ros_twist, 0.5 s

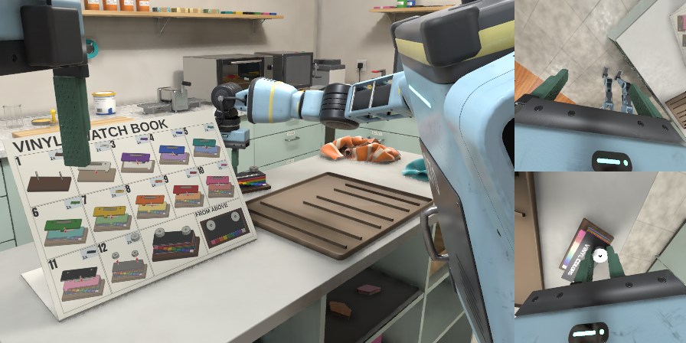R 534 -580 56, 1 0 -100, 100 -9 1, 24. L 450 301 335, 1 0 -100, 0 -100 0, 110. Base. Camera 230 571 434, 18 -94 -30, -98 -19 0

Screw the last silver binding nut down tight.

right_twist: {linear: {x: 0.001, y: 0.000, z: 0.000}, angular: {x: 0.00, y: 0.01, z: -0.72}}
right_gripper: {position: 0.000}
left_twist: {linear: {x: 0.000, y: 0.000, z: 0.000}, angular: {x: 0.00, y: 0.00, z: 0.00}}
left_gripper: {position: 0.110}
cmd_vel: {linear: {x: 0.000, y: 0.000}, angular: {z: 0.000}}
